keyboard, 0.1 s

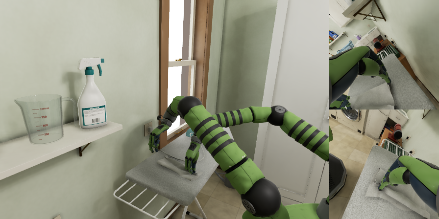R 156 589 913, 6 100 6, -68 8 -73, 0, tips 16 33 146, 15 48 145, 6 35 78. L -46 532 1036, -11 98 -18, 61 21 77, 9, tips 16 -24 147, 15 -62 144, 6 -34 83. Camera 1487, 0 27 96, 100 -1 0

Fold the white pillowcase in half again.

L> x2 thumb 0 0 -1 middle 0 -1 1
